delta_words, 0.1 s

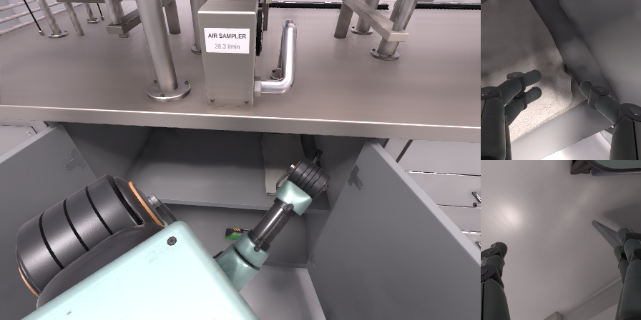R 364 672 -86, 0 100 0, -64 0 76, 126, tips 0 -75 146, 12 74 147, -12 74 147. L 208 554 486, 26 73 64, 85 14 -50, 46, tips 0 32 146, 12 -31 146, -12 -31 147. Head 50 44. Camera 1021, 0 70 72, 100 0 0

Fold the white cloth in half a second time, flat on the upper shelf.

R right 0 L right 1 down 1 near 4 tipaway 0 open 1i500500500m500500500
